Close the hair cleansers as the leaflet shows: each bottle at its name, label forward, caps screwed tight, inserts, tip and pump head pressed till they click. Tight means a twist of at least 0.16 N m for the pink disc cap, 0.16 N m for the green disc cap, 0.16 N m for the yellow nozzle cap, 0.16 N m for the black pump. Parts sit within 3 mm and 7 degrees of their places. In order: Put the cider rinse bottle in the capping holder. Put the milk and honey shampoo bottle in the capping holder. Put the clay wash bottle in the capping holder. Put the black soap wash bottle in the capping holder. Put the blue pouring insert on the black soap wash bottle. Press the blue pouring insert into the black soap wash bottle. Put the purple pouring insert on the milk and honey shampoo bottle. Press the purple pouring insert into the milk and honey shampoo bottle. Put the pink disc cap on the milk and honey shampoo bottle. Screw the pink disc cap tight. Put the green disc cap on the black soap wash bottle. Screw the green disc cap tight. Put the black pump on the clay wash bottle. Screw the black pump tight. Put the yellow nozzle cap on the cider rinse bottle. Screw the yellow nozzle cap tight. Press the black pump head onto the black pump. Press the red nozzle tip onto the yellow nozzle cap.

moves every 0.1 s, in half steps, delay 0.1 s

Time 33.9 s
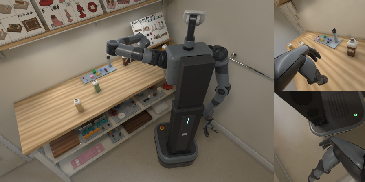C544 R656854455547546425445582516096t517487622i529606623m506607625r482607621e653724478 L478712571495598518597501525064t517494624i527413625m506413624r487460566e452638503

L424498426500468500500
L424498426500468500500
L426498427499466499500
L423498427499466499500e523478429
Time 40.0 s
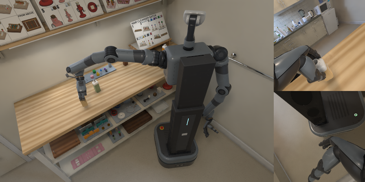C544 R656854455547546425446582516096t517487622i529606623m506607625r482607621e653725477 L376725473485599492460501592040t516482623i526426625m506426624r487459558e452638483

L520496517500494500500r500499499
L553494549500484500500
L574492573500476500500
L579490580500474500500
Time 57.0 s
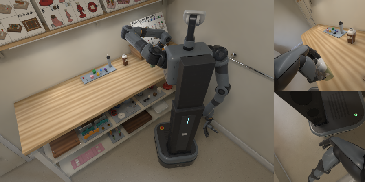C544 R656854455547546425446582516096t517487622i529606623m506607625r482607621e653725478 L525707573491599514591502541040t517482623i526426625m506426625r486457556e476632546

L583496564501538499500e586468539
L583496564501538499500
L583498564501538499500
L583498564501538499500
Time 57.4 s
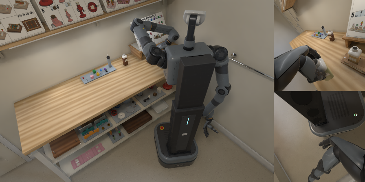C544 R656854455547546425445582516096t517487622i529606623m506607625r482607621e653725478 L544707588495599516599502515040t517482623i526426625m506426625r486457556e495625555

L583498564501538499500
L583498564500536497500
L583498564500536497500
L584498566501538499500
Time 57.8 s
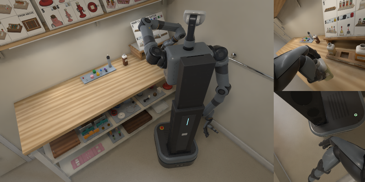C544 R656854455547546425445582516096t517487622i529606623m506607625r482607621e653724478 L562707602500599516599502487040t517482623i526426625m506426625r486457556e509627560

L580498567501538499500
L574500573501536499500
L562502585501536499500
L543504595503538497500t502474494
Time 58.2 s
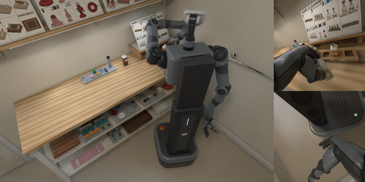C544 R656854455547546425445582516096t517487622i529606623m506607625r482607621e653724478 L579707617504599515592502461040t517482623i526426625m506426625r486457556e523630563

L519506605501538496500
L498510606500536497500
L482510607501536499500
L475512606501538499500
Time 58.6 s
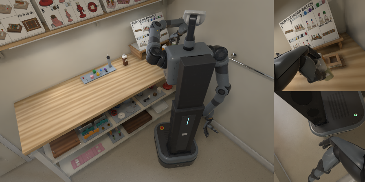C544 R656854455547546425445582516096t517487622i529606623m506607625r482607621e653724478 L584709636508599513580501440040t517482623i526426625m506426625r486457556e529637564

L475514603503536497500
L477520593503534497500
L481530563501522499500
L486536531
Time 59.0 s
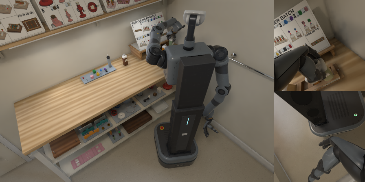C544 R656854455547546425446582516096t517487622i529606623m506607625r482607621e653724478 L580713659512599510559501419040t517482623i526426625m506426625r486457556e531646565

L493524510
L494508503
L497500500501500499500
hold
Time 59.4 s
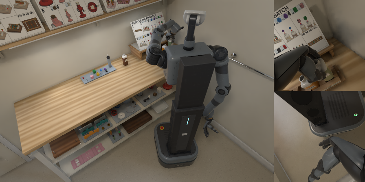C544 R656854455547546425446582516096t517487622i529606623m506607625r482607621e653724478 L579717661512599510558501418040t517482623i526426625m506426625r486457556e533651565

hold
hold
hold
L497498500
L496500501
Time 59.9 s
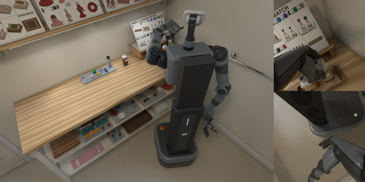C544 R656854455547546425446582516096t517487622i529606623m506607625r482607621e653724478 L579717661513599510558501418040t517482623i526426625m506426625r486457556e533651566

hold
hold
hold
L500502497501500501500
L497506497
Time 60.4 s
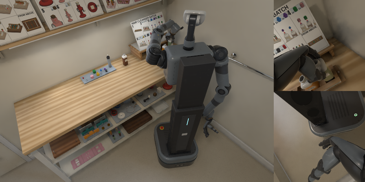C544 R656854455547546425446582516096t517487622i529606623m506607625r482607621e653724478 L578718662513599510558501418040t517482623i526426625m506426625r486457556e533651566

L497508497500502503500
L497508497
L500508497
L499508499
